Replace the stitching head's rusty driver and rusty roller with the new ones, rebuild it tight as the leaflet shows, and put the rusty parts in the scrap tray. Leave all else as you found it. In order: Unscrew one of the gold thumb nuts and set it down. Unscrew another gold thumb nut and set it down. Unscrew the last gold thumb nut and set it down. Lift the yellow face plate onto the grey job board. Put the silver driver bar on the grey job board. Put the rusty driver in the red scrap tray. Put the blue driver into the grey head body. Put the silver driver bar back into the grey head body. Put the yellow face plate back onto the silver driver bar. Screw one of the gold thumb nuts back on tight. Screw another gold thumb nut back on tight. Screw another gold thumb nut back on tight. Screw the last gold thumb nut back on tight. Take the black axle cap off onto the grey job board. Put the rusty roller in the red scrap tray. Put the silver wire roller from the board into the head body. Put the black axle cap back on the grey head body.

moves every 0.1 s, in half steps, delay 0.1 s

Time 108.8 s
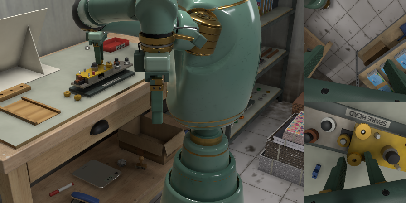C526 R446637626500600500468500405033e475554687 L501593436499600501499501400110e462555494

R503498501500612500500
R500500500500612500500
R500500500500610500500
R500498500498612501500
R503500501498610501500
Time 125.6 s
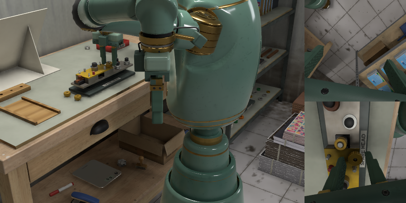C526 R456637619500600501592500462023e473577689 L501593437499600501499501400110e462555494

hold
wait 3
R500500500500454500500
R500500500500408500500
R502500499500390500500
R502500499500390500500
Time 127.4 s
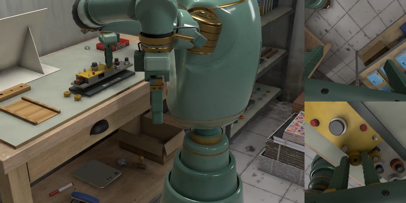C526 R456637619500600500447500585023e473562687 L501593437499600501499501400110e462556494

R503500501500388500500
R503500501500390500500
R503500501500390500500
R500500500500390500500e501476493
R500500500501388502500
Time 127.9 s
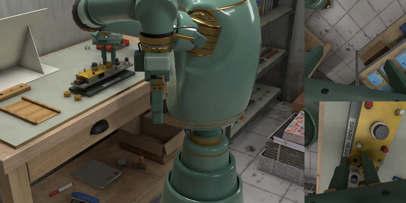C526 R456637619500600500400500497023e473557685 L501593436499600501499501400110e462555494

R500500500501390502500
R500500500500390500500
R500500500500388500500
R500500500500388500500
R500500500500388500500
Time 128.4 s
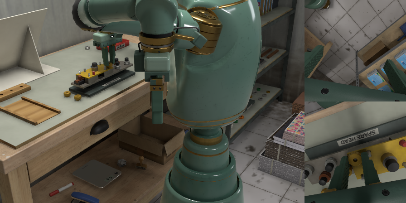C526 R456637619500600500452500412023e473553684 L501593437499600501499501400110e462555494

R500500500501390502500
R500500500501390502500
R499500498500390500500
R499500498502398499500e498482487
R499500498500434500500
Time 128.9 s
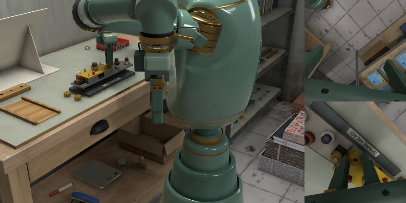C526 R456637619500600500550500414023e473549682 L501593437499600501499501400110e462555494

R499500498501476502500
hold
hold
R499500498500502500515
R499500498500502500510
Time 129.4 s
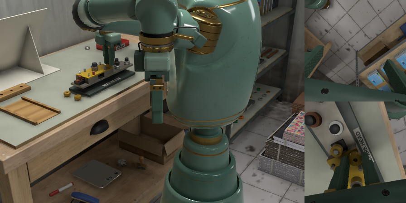C526 R456637619500600500567500425023e473548681 L501593437499600501499501400110e462555494

hold
hold
R502498499498524501500
R502498499500568500500
R501498502500600500500
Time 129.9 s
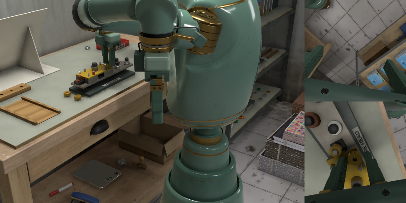C526 R456637619500600500555500417033e473549682 L501593437499600501499501400110e462555494

R500498500501612502500
R503498501500610500500
R500498500498610501500
R500500500500612500500
R500500500500610500500
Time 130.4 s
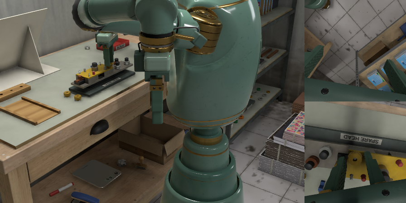C526 R456637619500600500457500410033e473553684 L501593437499600501499501400110e462555494

R501500502500610500500e501510506
R503500501498610501500
R502500499500610500500
R500498500500612500500
R500500500501610502500
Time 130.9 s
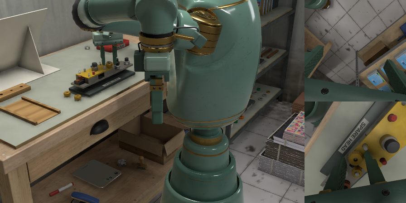C526 R456637619501600500400501491033e473557685 L501593437499600501499501400110e462555494

R502500499501612502500
R503500501500610500500
R501498502498610501500
R500500500498610501500e501516506
R502500499500612500500
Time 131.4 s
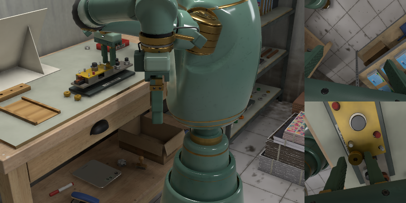C526 R456637619500600500442500582033e473562687 L501593437499600501499501400110e462555494

R500498500500612500500
R501498502500612500500
R503500501500610500500
R502500499500610500500
R500500500500610500500
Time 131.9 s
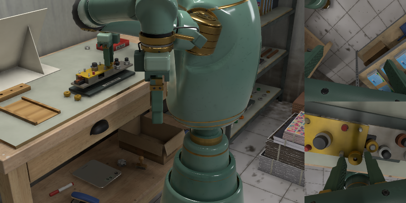C526 R456637619500600500541500591033e473568689 L501593437499600501499501400110e462555494

R500500500500612500500e500514500
R501502502500610500500
R502502499500610500500
R502502499500610500500
R500500500500610500500
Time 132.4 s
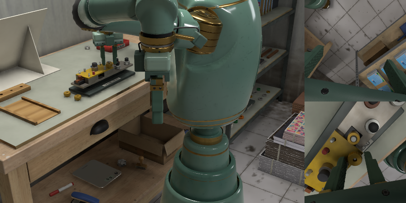C526 R456637619500600500599500510033e473574689 L502593437499600501499501400110e462555494

R501500502500586500480
R501500502500540500500
R500500500500510500500
hold
R500500500500474500500
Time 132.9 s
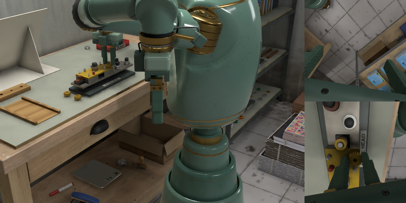C526 R456637619500600500592500461023e473577689 L501593436499600501499501400110e462555494

R502500499500430500500
R502500499500400500500
R502500499500390500500
R502500499500388500500e498470496
R502500499500390500500
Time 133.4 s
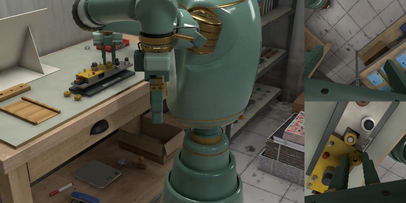C526 R456637619500600500594500535023e473571689 L501593437499600501499501400110e462555494

R502500499500388500500
R502500499500388500500
R502500499500388500500
R502500499500390500500
R502500499500390500500e500476496
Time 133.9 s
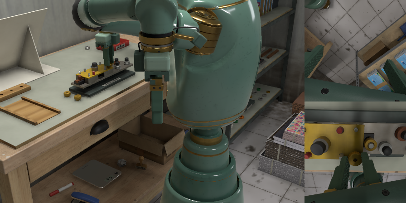C526 R456637619500600500517500599023e473566688 L501593437499600501499501400110e462555494

R502500499500388500500
R502500499500390500500
R502500499500390500500
R502500499500388500500
R502500499500388500500e501476493
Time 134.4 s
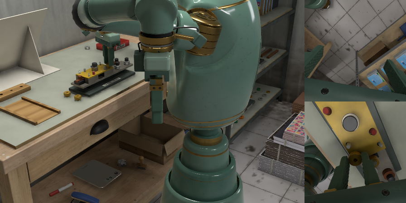C526 R456637619500600500424500565023e473560686 L501593437499600501499501400110e462555494

R502500499500390500500
R502500499500390500500
R500500500500390500500
R500500500500388500500
R500500500500388500500
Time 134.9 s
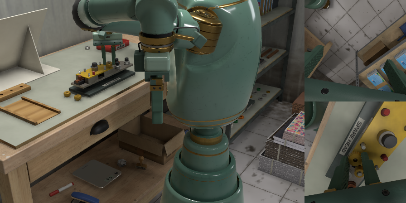C526 R456637619500600500406500466023e473555685 L501593437499600501499501400110e462555494

R500500500500390500500
R500500500500390500500
R500500500500390500500e501478488
R500500500501390502500
R500500500501390502500
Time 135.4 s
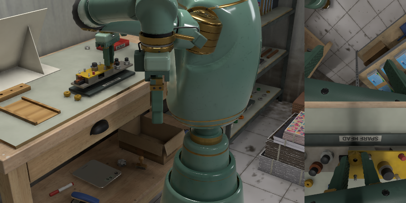C526 R456637619501600500481500402023e473550683 L501593437499600501499501400110e462555494

R499500498500388500500
R499500498500390500500
R499500498500414500500
R499500498500458500500
hold
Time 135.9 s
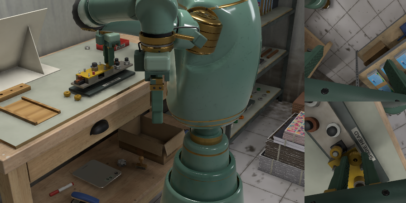C526 R456637619500600500565500424023e474548681 L501593437499600501499501400110e462555494

hold
R499500498500502500515
R499500498501502502510
hold
R503500501500500500500
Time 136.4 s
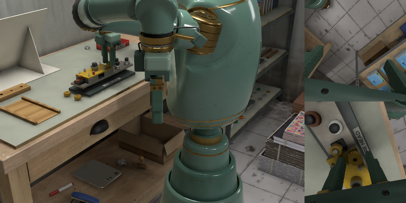C526 R456637619500600501566500425033e473548681 L501593436499600501499501400110e462555494

R503498501500508500500
R500498500500546500500
R500498500500588500500
R500498500498608501500
R501500502498610501500
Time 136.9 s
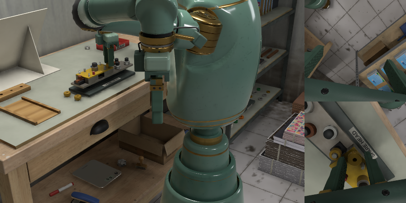C526 R456637619500600501528500404033e473550682 L501593436499600501499501400110e462555494

R503500501500612500500
R502500499500612500500e499506503
R500500500500610500500
R500498500500610500500
R500498500498610501500
